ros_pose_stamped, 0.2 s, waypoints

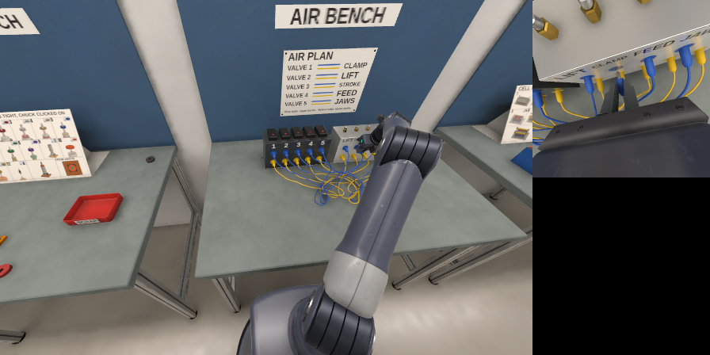R 664 -364 110, 49 0 -87, 0 -100 0, 13. Base. Camera 21 143 657, 69 -8 -72, -11 -99 0
pose: {position: {x: 0.6645, y: -0.3638, z: 0.1100}, orientation: {x: -0.967, y: 0.000, z: -0.256, w: 0.000}}
gripper: {position: 0.0125}
base: {forward: 0.0000, left: 0.0000, turn_left: 0.000}

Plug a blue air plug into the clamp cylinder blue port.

pose: {position: {x: 0.6685, y: -0.3636, z: 0.1110}, orientation: {x: -0.967, y: 0.000, z: -0.256, w: 0.000}}
gripper: {position: 0.0000}
